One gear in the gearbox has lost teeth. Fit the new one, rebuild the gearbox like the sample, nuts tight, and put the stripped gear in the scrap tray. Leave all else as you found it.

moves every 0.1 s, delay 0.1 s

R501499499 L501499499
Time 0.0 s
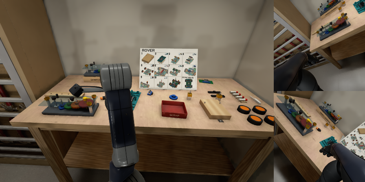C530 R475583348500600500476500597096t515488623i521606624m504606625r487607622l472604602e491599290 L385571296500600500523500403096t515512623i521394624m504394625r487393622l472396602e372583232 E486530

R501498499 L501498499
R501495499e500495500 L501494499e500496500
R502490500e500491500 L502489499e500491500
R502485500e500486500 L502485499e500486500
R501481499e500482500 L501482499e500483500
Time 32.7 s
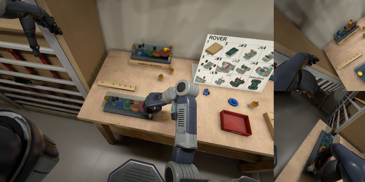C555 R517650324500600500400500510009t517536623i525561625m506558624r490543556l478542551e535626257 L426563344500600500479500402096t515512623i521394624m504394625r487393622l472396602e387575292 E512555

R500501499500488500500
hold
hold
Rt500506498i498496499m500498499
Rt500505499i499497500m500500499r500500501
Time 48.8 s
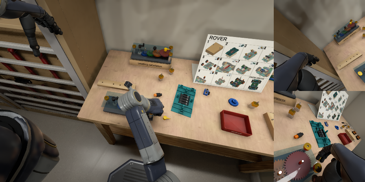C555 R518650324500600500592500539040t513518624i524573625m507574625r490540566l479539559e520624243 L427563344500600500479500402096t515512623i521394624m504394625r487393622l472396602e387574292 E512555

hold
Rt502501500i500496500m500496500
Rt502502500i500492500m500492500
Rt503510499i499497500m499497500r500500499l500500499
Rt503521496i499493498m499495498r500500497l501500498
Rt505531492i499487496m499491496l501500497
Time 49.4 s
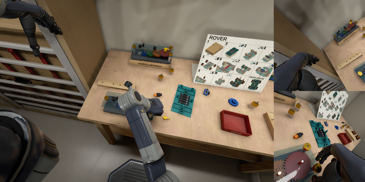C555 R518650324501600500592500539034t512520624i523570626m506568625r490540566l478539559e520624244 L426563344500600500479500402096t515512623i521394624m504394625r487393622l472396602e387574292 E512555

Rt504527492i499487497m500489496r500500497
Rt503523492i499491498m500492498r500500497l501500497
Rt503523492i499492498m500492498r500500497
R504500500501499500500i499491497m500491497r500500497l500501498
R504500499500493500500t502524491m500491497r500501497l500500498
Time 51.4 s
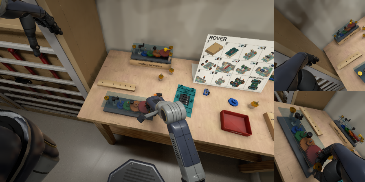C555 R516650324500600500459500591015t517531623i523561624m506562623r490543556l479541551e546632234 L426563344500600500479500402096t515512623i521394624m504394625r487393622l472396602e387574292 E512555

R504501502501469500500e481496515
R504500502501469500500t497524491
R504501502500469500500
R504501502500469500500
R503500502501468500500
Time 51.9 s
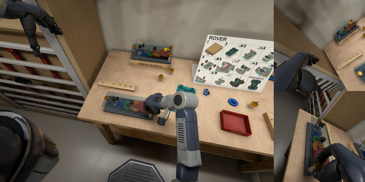C555 R517651324500600500415500553015t517532623i523562624m507562623r490543556l479541551e537630246 L426563344500600500479500402096t515512623i521394624m504394625r487393622l472396602e387575292 E512555

R503500502501468500500
R502500502500469500500t496523491
R502500502500471500500
R502500502501476500500
R502500502501483500500t496521492m499489496
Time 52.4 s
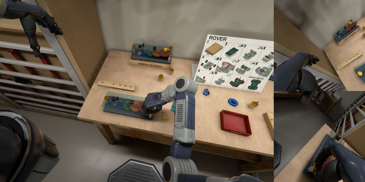C555 R517650324500600500400500498015t516533623i523563625m507564624r490543556l479541551e534625259 L426563344500600500479500402096t515512623i521394624m504394625r487393622l472396602e387575292 E512555

R501500502501491500500
hold
hold
Rt497515495i499492498m500492497
Rt499504499i500498499m500497499
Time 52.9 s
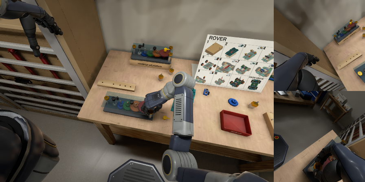C555 R517650324500600500401500486016t516532623i524563625m506564624r490543556l479541551e534625261 L426563344500600500479500402096t515512623i521394624m504394625r487393622l472396602e387575292 E512555

Rt500499500i500501500m500501500
Rt500498500i500502500m500502500
Rt499497500i499503500m500503500
R501500500t499495500i499504500m500504500
Rt499492500i500506500m500505500r500498504l500499504
Rt499493501m500504501r500497506
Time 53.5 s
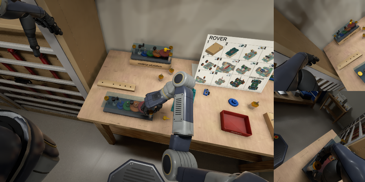C555 R517651324500600500401500486026t516527624i523568625m506568624r490543556l478541551e534624261 L426563344500600499479500402096t515512623i521394624m504394625r487393622l472396602e387575291 E512555

Rr500497507l500499505
Rr500499505l501499504
R500500499500502500500m500501500r500500504l501499504
R501500499500511500500
R501500499500522500500e497506483
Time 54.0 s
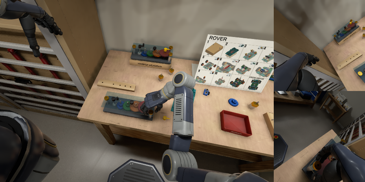C555 R517651324500600500400500490035t515521625i524572625m506572625r491540565l479539559e534625259 L426563343500600500479500402096t515512623i521394624m504394625r487393622l472396602e387575291 E512555

R501500498500533500500
R500500498500542500500
R501500498500546500500
R502500499500547500500i500501501
R501501499501547500500
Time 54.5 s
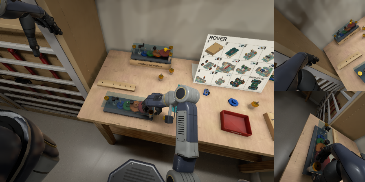C555 R517650324500600500419501559036t515521625i524572625m506572625r491540566l479539559e540631240 L426563344500600500479500402096t515512623i521394624m504394625r487393622l472396602e387575292 E512555

R501501499501547500500
R501501499500546500500
R501501499500546500500
R501501499500547500500
R500501499500547500500e477497506
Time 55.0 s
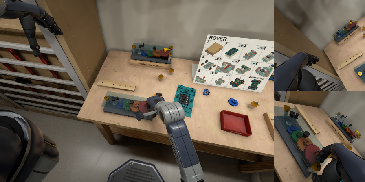C555 R517650324500600500495500600036t515521625i524572626m506572625r491540566l479539559e546632233 L426563344500600500479500402096t515512623i521394624m504394625r487393622l472396602e387575292 E512555

R500501499500547500500
R500501499499547500500
R501501499499547500500
R501500499499545500500
R501500499499536499500
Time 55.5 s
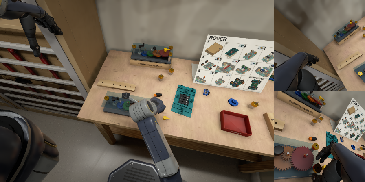C555 R517651324500600501575500566036t515521625i524572626m506572625r491540566l479539559e526627240 L426563344500600500479500402096t515512623i521394624m504394625r487393622l472396602e387575292 E512555

R501500499500525499500
R501500498500513500500
hold
hold
hold
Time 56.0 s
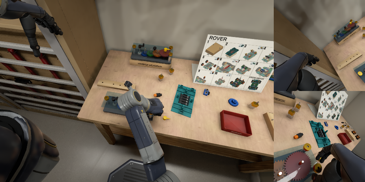C555 R517650324500600500592500539036t515521624i524573626m506572625r491540566l479539559e520624243 L426563344500600500479500402096t515512623i521394624m504394625r487393622l472396602e387575292 E512555

hold
Rt500501500i500498500
Rt500505500i500494500m500491501
Ri500494500
Rt500505500i500493500m500495500
Rt500505500i500495500m500497500
Rt500505500
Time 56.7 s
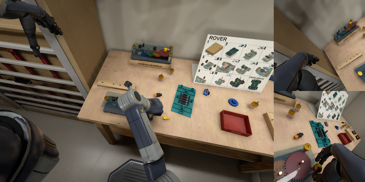C555 R517650324500600500592500539024t515526625i524565626m506565626r491540566l479539559e520624244 L426563344500600500479500402096t515512623i521394624m504394625r487393622l472396602e387575292 E512555

Rt501504499i499497499m500496499
Rt501513496i499493498m500493497r500500498l500500498
Rt500502500i500500499m500500499r499500500l500500501
R501500499500495500500i500502500l500500501
R502500499500488500500t500501501m500503501r500500501
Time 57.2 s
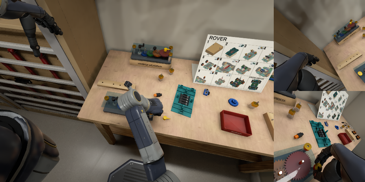C555 R517650324500600500592500540016t515530624i524560624m506561624r490540565l479539559e521624243 L426563344500600500479500402096t515512623i521394624m504394625r487393622l472396602e387575292 E512555

R501501499500480500500i500501501e515508489
R501501499500472500500
R501501499500467500500
R502501499500466500500t500502499
R502501499500466500500
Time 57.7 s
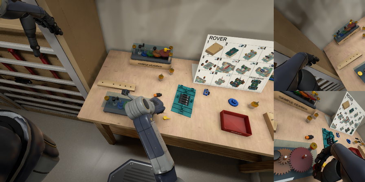C555 R517650324500600500562500578019t515529625i524563626m506563625r490540566l479539560e534630237 L427563344500600500479500402096t515512623i521394624m504394625r487393622l472396602e387575292 E512555

R501501499501466500500
R501500499501466500500
R501500499500466500500
R501500499500467501500
R501500499500467501500
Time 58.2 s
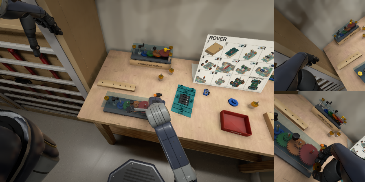C555 R517650324501600500502500600020t516529625i524563626m506563625r490540566l479539560e547632233 L426563344500600500479500402096t515512623i521394624m504394625r487393622l472396602e387575292 E512555

R501500500500466500500
R502500500500466500500
R501500500500466501500
R501500500500466501500e481498515
R499500499500466501500
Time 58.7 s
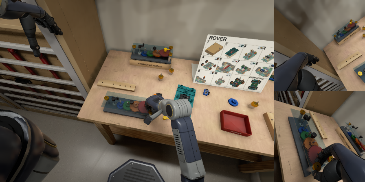C555 R517650324501600500441500581019t514529624i524563626m506563625r490540566l479539560e542632237 L426563344500600500479500402096t515512623i521394624m504394625r487393622l472396602e387575292 E512555

R499500498500466500500
R500500499500466500500
R501500499500466500500t500501500
R501500499500466500500e487489532
R501500500500466500500
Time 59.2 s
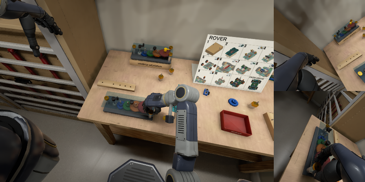C555 R516650324500600500404500528019t516529625i524563626m506563625r490540566l479539560e534627252 L426563344500600500479500402096t515512623i521394624m504394625r487393622l472396602e387575292 E512555

R500500500500471500500
R501499499500478500500
R501499498500487500500
R501499498500495500500
hold
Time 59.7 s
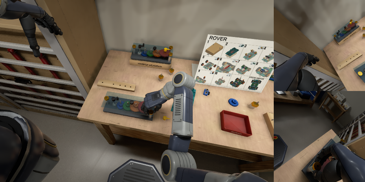C555 R516650323500600500401500486018t515530624i524563626m506563625r490540566l479539560e533624261 L426563343500600499479500402096t515512623i521394624m504394625r487393622l472396602e387575291 E512555

hold
R501500499i500499499
hold
hold
R500499499
hold
Ri500499500
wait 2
Rt500495500i500505500m500505500
Rt500490500i500511500m500509500
hold
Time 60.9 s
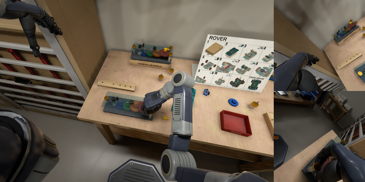C555 R516650324500600500401500486023t515528625i524565625m506566625r490540566l479539560e533624261 L426563343500600500479500402096t515512623i521394624m504394625r487393622l472396602e387575291 E512555

Rt500495500i500505500
hold
hold
R501499499500502500500
R501499499500511500500t500501500
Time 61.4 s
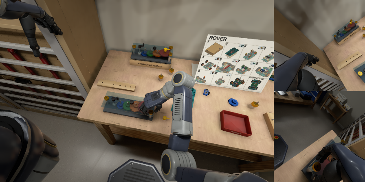C555 R516650324500600500401500487037t515521625i524573625m506572625r490540566l479539560e533624261 L426563343500600500479500402096t515512623i521394624m504394625r487393622l472396602e387575291 E512555

R500500498501522500500
R500500498501534500500e502511470
R501500498500542500500
R501500498500545500500
R501500499501547500500
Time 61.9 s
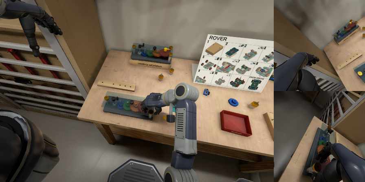C555 R516650324501600500414501551036t515521625i524573625m506572625r490540566l479539560e537630244 L426563343500600499479500402096t515512623i521394624m504394625r487393622l472396602e387575291 E512555

R501500499501547500500
R501500499500546501500
R500500499500546501500
R499500499500547500500
R500500499501547500500
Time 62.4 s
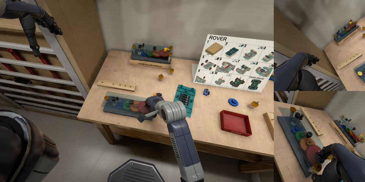C555 R516650324500600500487500599036t515522625i524573625m506572625r490540566l479539560e547632233 L426563344500600500479500402096t515512623i521394624m504394625r487393622l472396602e386575292 E512555

R500500499501547500500e477497505
R501500499500547500500
R500500498499547500500
R501500499499547500500
R501500499499545500500
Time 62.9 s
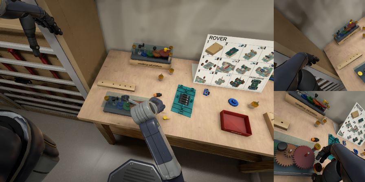C555 R517650324500600501569499572036t515522625i524573625m506572625r490540566l479539560e530629238 L426563344500600500479500402096t515512623i521394624m504394625r487393622l472396602e387575292 E512555

R501500499499536500500
R500500499500525500500
R501500498500513500500
hold
hold
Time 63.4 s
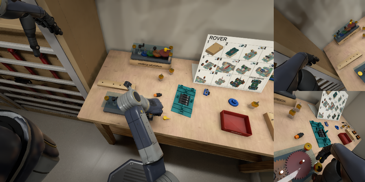C555 R517650324500600501592500539036t514522624i524573625m506572625r490540566l479539560e519624243 L427563344500600500479500402096t515512623i521394624m504394625r487393622l472396602e387575292 E512555

hold
Rt500505500i500495500m500495500
Ri500490500
Rt500505500i500495500m500495500
Rt500505500i500495500m500495500
Rt500505500m500495500
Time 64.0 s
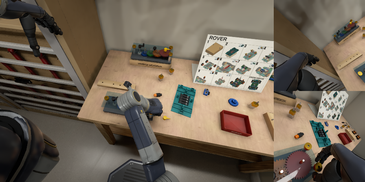C555 R517650324500600500592500539025t515526625i524565625m506567625r490540566l479539560e519624243 L426563344500600500479500402096t515512623i521394624m504394625r487393622l472396602e387575292 E512555

Rt501505499i499497499m500498499l500500499
Rt502514496i499492498m500493497r500500498l500500498
Rt501506498i499497499m500497499r500500499l500500499
Rt501514496i499494499m500493498r500501498l501500498
Rt502523491i498489497m499489496r500500497l501501497
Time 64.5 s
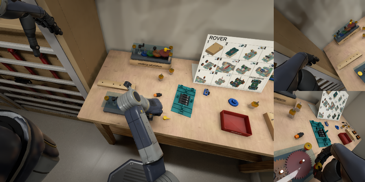C555 R517650324500600500592500539014t515532624i523561625m507562624r490540565l479539558e519624243 L426563344500600500479500402096t515512623i521394624m504394625r487393622l472396602e387575292 E512555

R501499499500498500500t502525490i498488496m499488495
R501499499500492500500t502523491i499489496r500500497l500500498e503502495
R501499499500485500500t501517494i499493497m500492497r500500497l500500498
R501499499500476500500t500512496i500495498m500495498l500500498
R501499499500469500500t499508498i499497499m500496499r500500497l500501498
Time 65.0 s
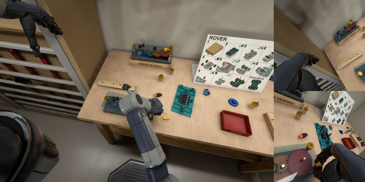C555 R517651324500600500580500559013t516533624i523560624m506561624r490540560l479540554e525626240 L427563344500600500479500402096t515512623i521394624m504394625r487393622l472396602e387575292 E512555

R502499499500467500500t499506499i500498500m500497500l500501498
R502499499500466500500t499504499i500499500m500498500r500501498
R501499499500466500500t499503499m500499500r499502499
R501499499500466501500t498503499i499500500m500500499r499501501l500500501
R502499499500466501500t498502499r500500502l500499502
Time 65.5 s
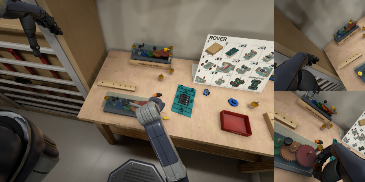C555 R516650324501600500528500596015t516531624i524561625m506561625r490542558l479541552e541631234 L426563344500600500479500402096t515512623i521394624m504394625r487393622l472396602e387575292 E512555

R502500499501466500500r500500503l500499503
R502500499501466500500t498502500m500500501r500500503
R502499499500466501500t498505499l500500502
R502500500500467501500t498509498i500497499m500497499r500500501l501500500
R502500500500467500500t498508498r500501497l500501498
